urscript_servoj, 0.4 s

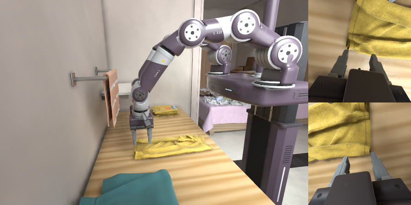R joints -10 52 37 55 12 36 -89, 525 -76 864, -1 13 -99, 100 0 -1, 54. L joints -12 57 26 61 13 35 -88, 529 61 864, -1 -13 -99, -100 0 1, 54. Torso joints 790. Base. Camera 567 709 1212, -14 -95 -26, -99 15 -3
servoj([-0.1792, 0.9023, 0.6467, 0.9527, 0.2151, 0.6346, -1.5617]) # right
rq_move(109) # right
servoj([-0.2090, 0.9970, 0.4536, 1.0688, 0.2186, 0.6189, -1.5411]) # left
rq_move(109) # left
set_torso([0.790])
set_base([0.000, 0.000, 0.0000])

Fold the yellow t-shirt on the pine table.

servoj([-0.1938, 1.0794, 0.5646, 0.8192, 0.1614, 0.6648, -1.5011]) # right
servoj([-0.2211, 1.1969, 0.3602, 0.8883, 0.1654, 0.6867, -1.4781]) # left
set_base([0.000, 0.000, 0.0001])
